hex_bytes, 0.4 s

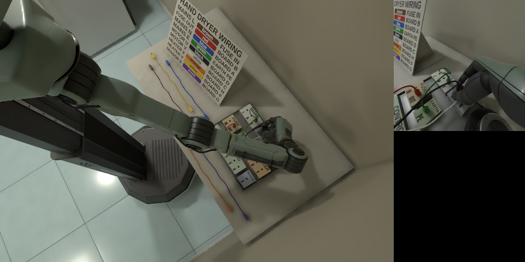R 201 1095 321, -46 86 24, 48 1 88, 7, tips 20 37 149, 21 73 150, 8 52 90, -13 48 80. Base. Camera 2045, -8 96 28, 100 8 0

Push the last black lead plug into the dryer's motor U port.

8048007F9800800800FFF8008737EC8157A27EA800800800800800800800800800
